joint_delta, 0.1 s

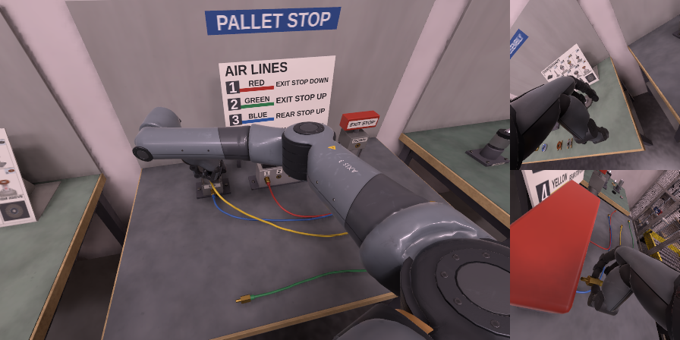R joints 76 32 -73 71 75 -115 173, 631 -150 137, 11 5 -99, -49 -87 -10, 3, tips 16 31 107, 25 57 109, 6 45 64, -14 43 56. L joints 44 141 -48 144 98 -32 38, 439 373 288, 0 0 -100, -100 -1 0, 38, tips 17 -9 123, 27 -84 125, 6 -44 75, -13 -40 67. Torso joints 707. Base. Head -28 42. Camera 124 -39 619, 66 -35 -67, -47 -88 0

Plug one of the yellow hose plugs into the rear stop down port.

R498504504506504496501497t502506497i499495497m500500500r500500500 L501501499501501500499501t500500500i500500500m500500500r500500500 B500500500 E500500
